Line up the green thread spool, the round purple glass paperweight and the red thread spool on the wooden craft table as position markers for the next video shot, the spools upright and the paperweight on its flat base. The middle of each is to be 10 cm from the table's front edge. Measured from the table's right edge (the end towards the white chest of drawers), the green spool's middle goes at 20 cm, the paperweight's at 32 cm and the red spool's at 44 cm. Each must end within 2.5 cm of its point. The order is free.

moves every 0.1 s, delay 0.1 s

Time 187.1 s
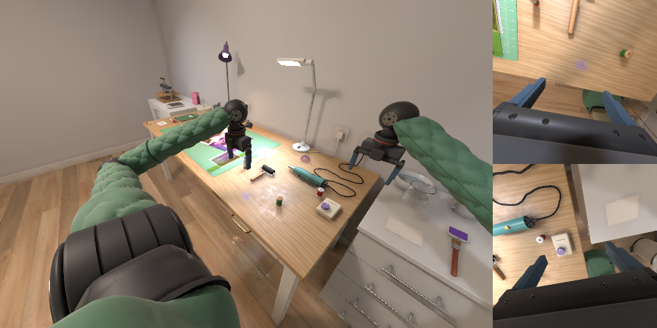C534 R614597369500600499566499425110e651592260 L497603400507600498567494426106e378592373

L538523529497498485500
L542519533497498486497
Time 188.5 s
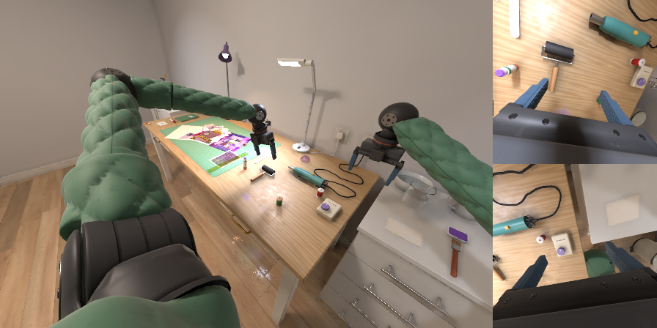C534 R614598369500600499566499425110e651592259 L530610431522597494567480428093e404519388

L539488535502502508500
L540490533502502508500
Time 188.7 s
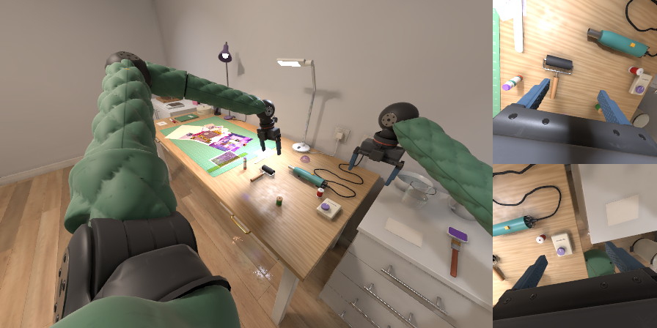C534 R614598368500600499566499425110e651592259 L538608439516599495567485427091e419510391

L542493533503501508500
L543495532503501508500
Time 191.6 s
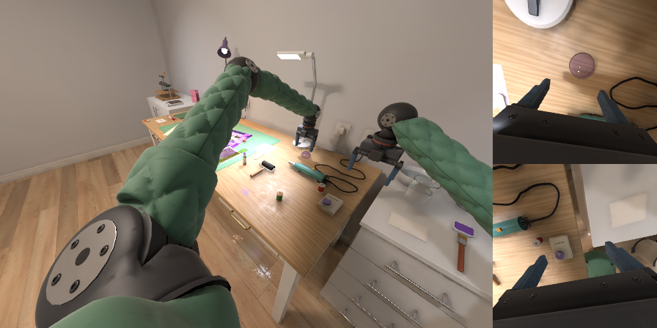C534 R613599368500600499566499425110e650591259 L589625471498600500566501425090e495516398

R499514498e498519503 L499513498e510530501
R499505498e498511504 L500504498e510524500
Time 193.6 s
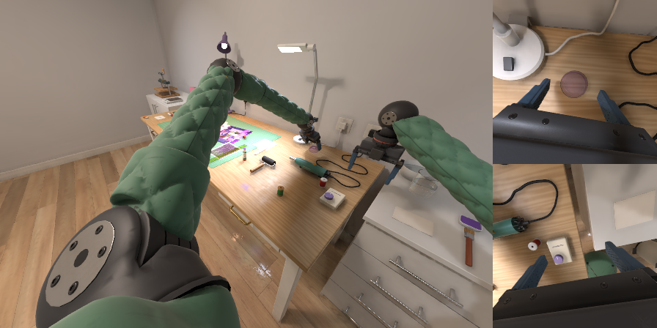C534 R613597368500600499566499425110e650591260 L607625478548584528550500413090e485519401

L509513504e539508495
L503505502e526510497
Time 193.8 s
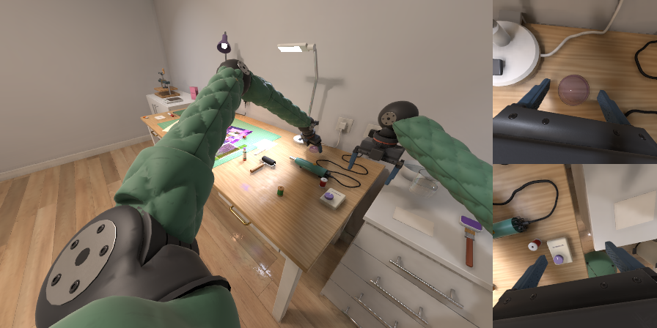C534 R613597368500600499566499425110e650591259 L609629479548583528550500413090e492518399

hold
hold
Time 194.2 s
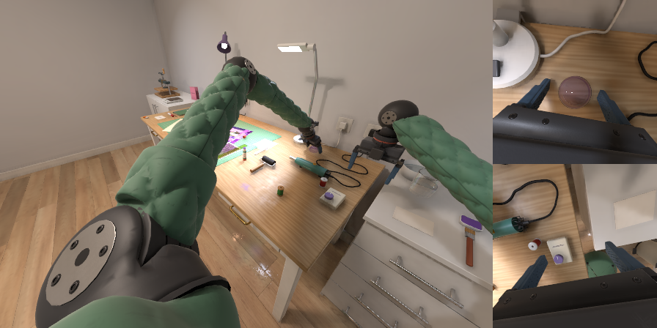C534 R613597368500600499566499425110e650591260 L610629479548583528550500413090e494517398

L501498498500500500460
L500497498500500500460
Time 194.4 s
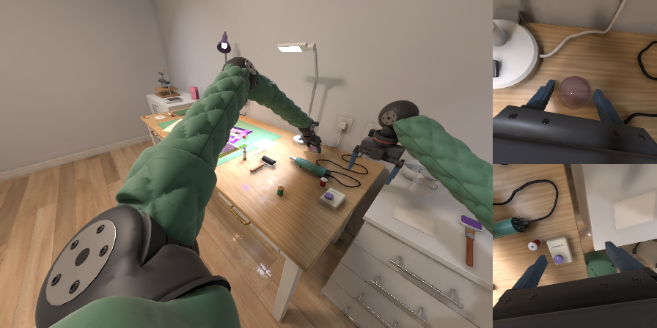C534 R613597368500600499566499425110e650591260 L610629479548583528550500413060e494517398

L499498498500500500490
L499498499500500500490
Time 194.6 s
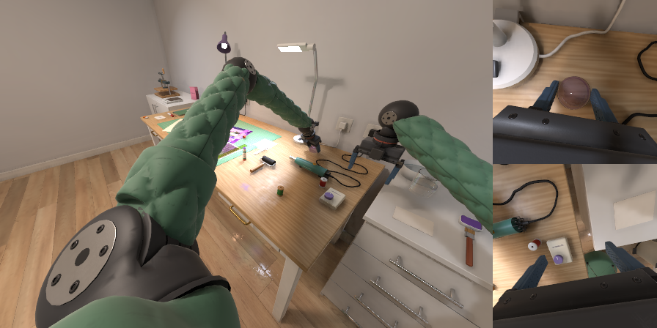C534 R613597368500600499566499425110e650591260 L610629479548583527550500413060e493517398

L500496499501500500490
L500488498
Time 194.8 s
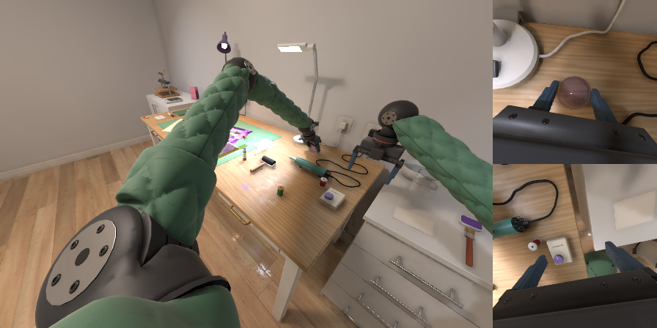C534 R613597368500600499566499425110e650591260 L610629480548583528550500413060e493517399

L501477497e496508504
L500464497e488508506
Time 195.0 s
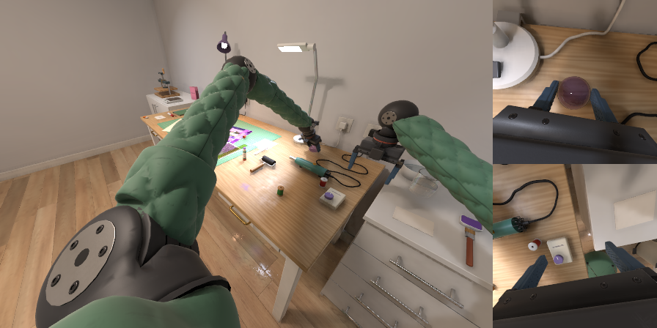C534 R613597368500600499566499425110e650591259 L610626479548583528550501413060e492516398

L499458498
L499463498
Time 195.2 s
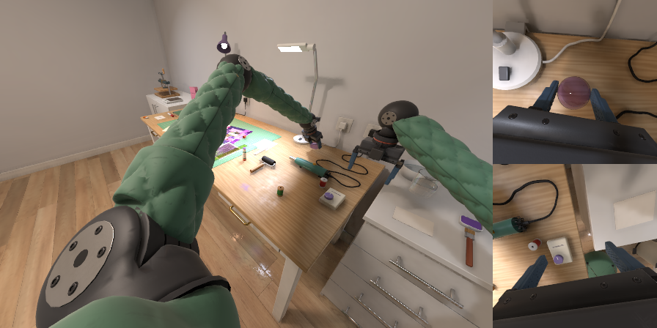C534 R613597368500600499566499425110e650591259 L610618479548583528550501413060e488514398

L500474498
L499487498
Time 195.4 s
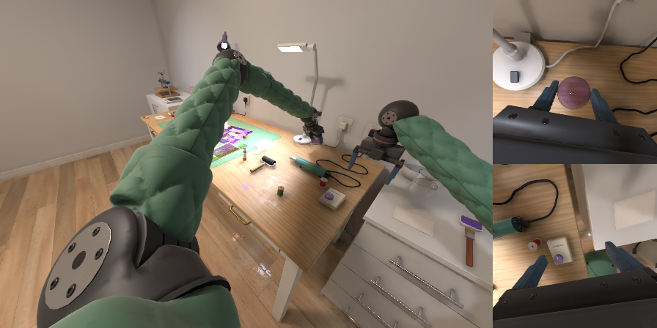C534 R613597368500600499566499425110e650591260 L610612479548583528550501413060e486511398

hold
L500498499
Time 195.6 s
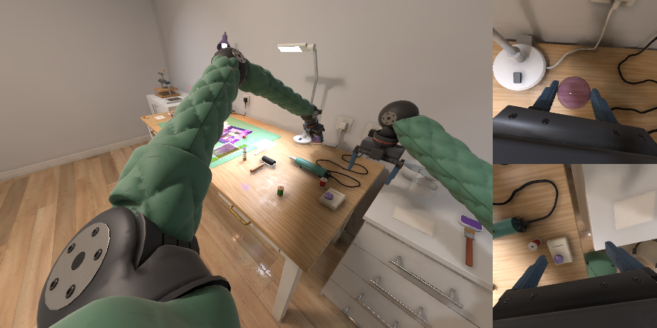C534 R613597368500600499566499425110e650591260 L609612479548583528550500413060e486511398

hold
L498496497
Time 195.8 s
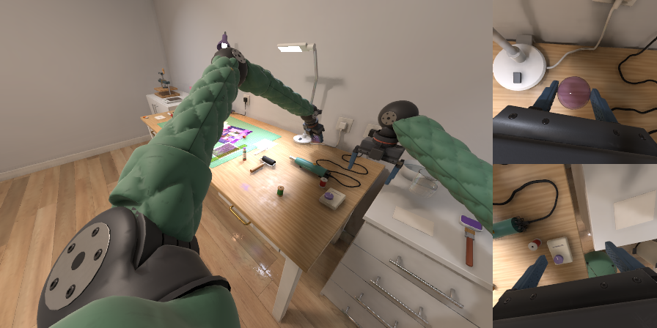C534 R613597368500600499566499425110e650591260 L610612479548583528550500413060e486511398

L492494490500501500500
L484493483
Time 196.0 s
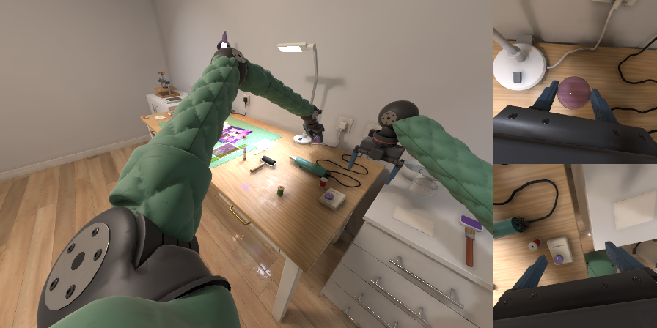C534 R613597368500600499566499425110e650591259 L608612478548583528549500413060e484510398

L474491473500502500500
L467491465500503500500
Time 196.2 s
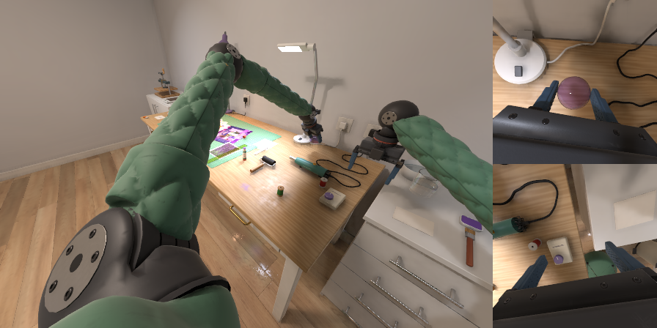C534 R613597368500600499566499425110e650591259 L602610471549583527548500412060e479506397

L462492461500504500500e470483496
L459495458500504500500
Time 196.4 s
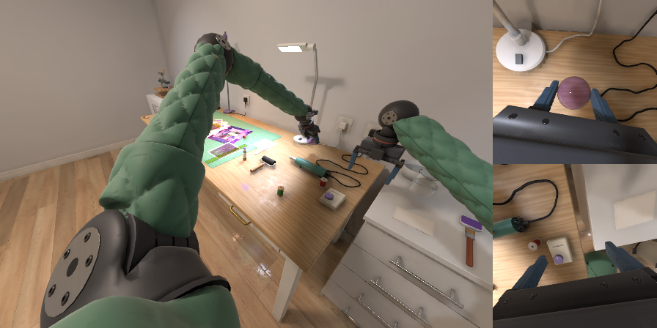C534 R613597368500600499566499425110e650591259 L596609466549583526546500411060e471500395

L460496458500504501500
L460498459500505501500
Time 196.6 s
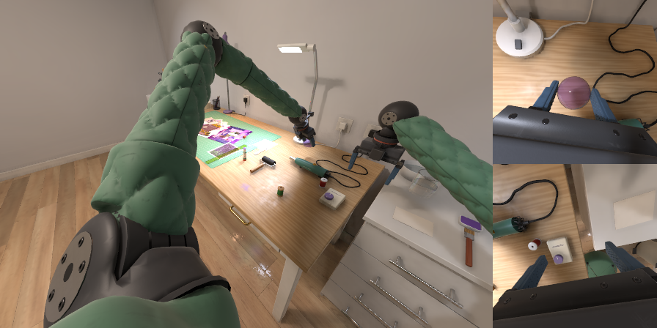C534 R613597368500600499566499425110e650591260 L586609456550583525543501410060e464494392

L461499458499505501500e468493495
L459500457499506500500
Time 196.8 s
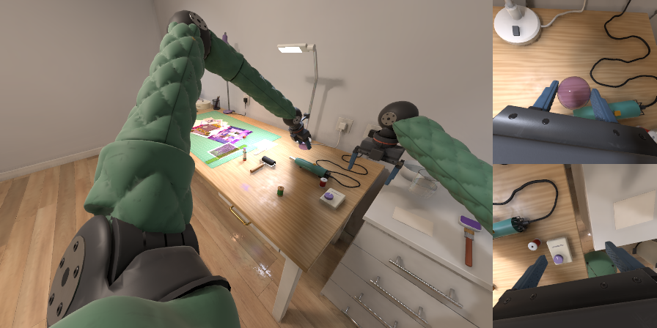C534 R613597369500600499566499425110e650591260 L579609449551583523541500409060e457490390

L461499458500506500500e469493493
L461498459500506500500
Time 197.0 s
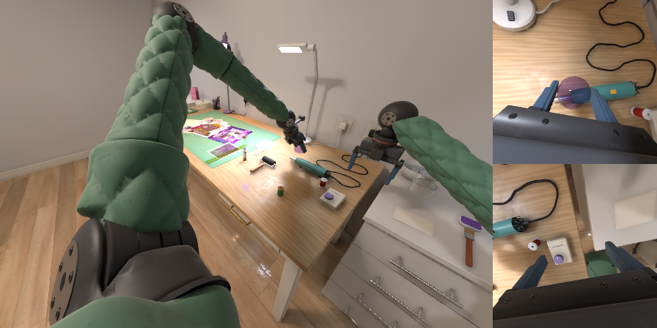C534 R613597369500600499566499425110e650591260 L571610441552583521537500407060e449487387

L461497458500506501500
L461498459500505501500e467498492
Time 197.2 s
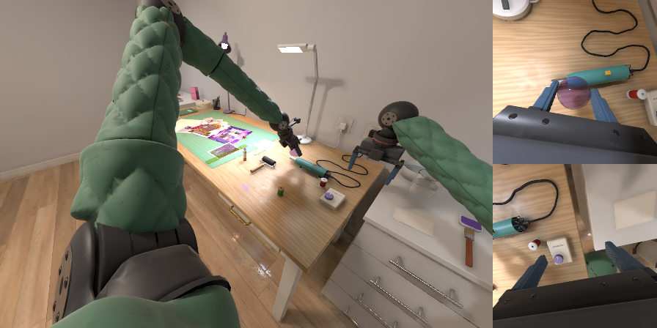C534 R613597369500600499566499425110e650592260 L561609431553583518532500405060e442484384

L461498460500505501500e468497491
L460498460500506500500e466499490
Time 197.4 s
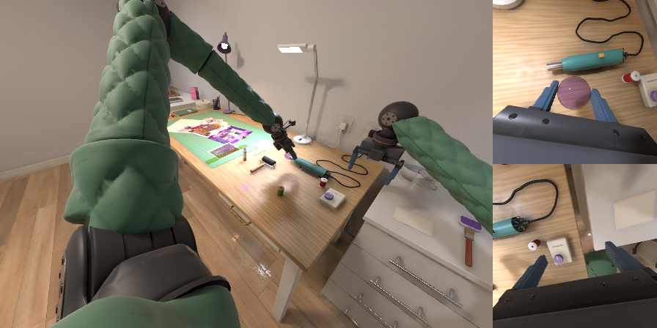C534 R613597369500600499566499425110e651592260 L555609425553583517530500405060e435480380

L461498460500506500500
L460500458500505501500
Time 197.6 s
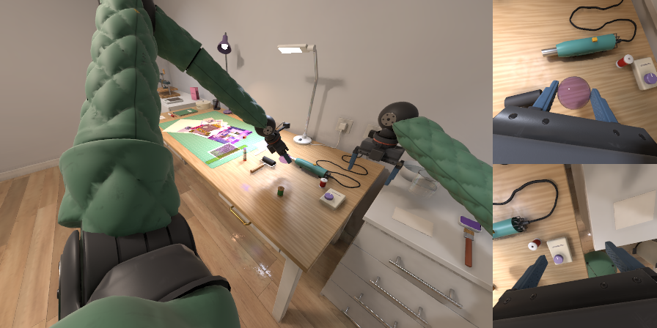C534 R613597369500600499566499425110e651592260 L545609415554583514525500403060e428478376

L461499458500505501500
L461499459500505501500e465503487
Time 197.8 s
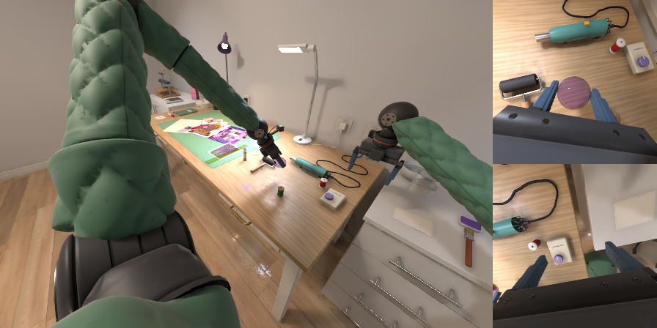C534 R613597369500600499566499425110e651592260 L539609409554583513523500403060e422476372

L460499459500504500500
L461501460500503500500
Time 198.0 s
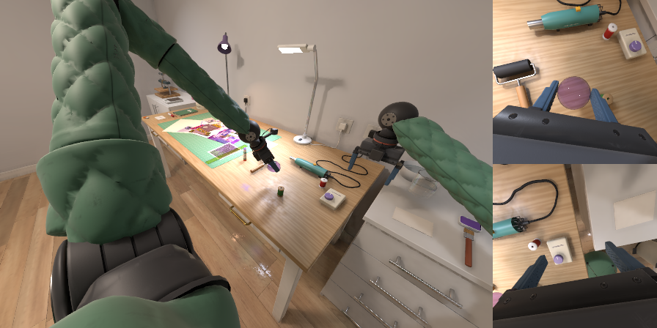C534 R613597369500600499566499425110e651592260 L531610401555583512520500402060e415474367

L462508461500503501500e488492485
L462515463500503501500
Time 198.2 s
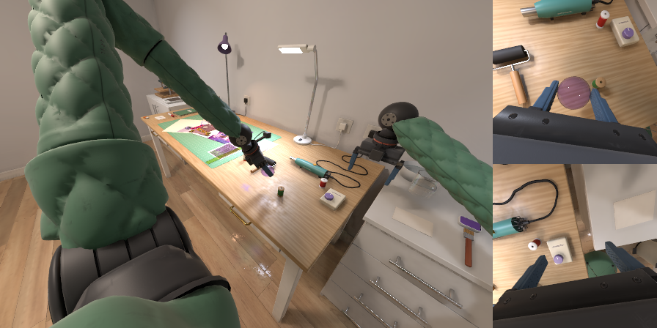C534 R614597369500600499566499425110e651592260 L523611393555583510518500402060e413470362

L469522470e548474497
L477527478e563480509
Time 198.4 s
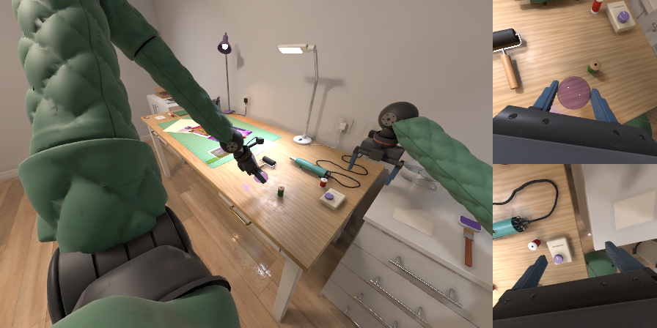C534 R614597369500600499566499425110e651592260 L516617386555583510517501401060e421463359

L487530485e555498522
R500499499 L493529492e531516528
